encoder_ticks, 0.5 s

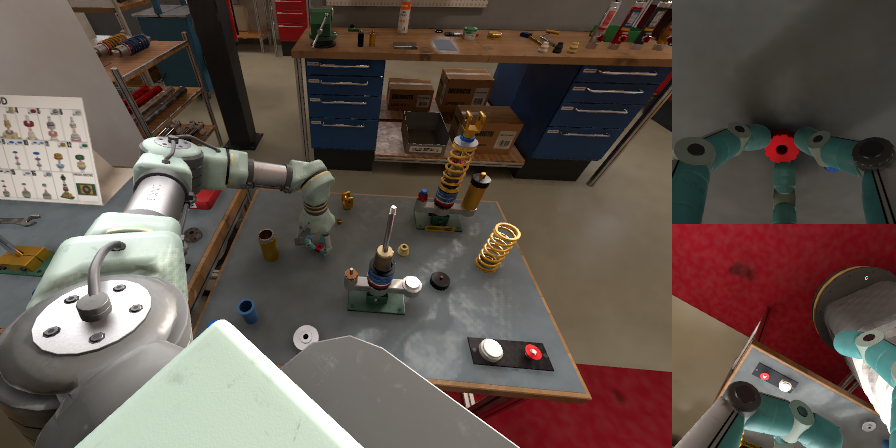R joints 127 72 -92 117 -126 151 43, 336 -381 1129, 0 0 -100, -58 82 0, 71, tips 0 29 102, 44 25 147, -44 26 146. L joints 72 61 -96 93 -124 81 144, 463 403 746, 0 0 -100, -68 73 0, 23, tips 0 18 146, 18 -10 146, -17 -9 146. Torso joints 330. Base. Head 38 46. Camera 89 49 1370, 55 42 -72, 61 -79 0
3496,2869,1001,3381,619,3762,2537,71,0,29,102,44,25,147,-44,26,146,2864,2743,953,3105,638,2967,3688,23,0,18,146,18,-10,146,-17,-9,146,330,0,0,2048,2476,2571

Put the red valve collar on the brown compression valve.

3496,2869,1001,3381,619,3762,2537,71,0,29,103,45,26,146,-45,26,146,2966,2766,961,3283,605,3112,3721,8,0,10,143,8,-5,142,-7,-4,141,330,0,0,2048,2475,2571
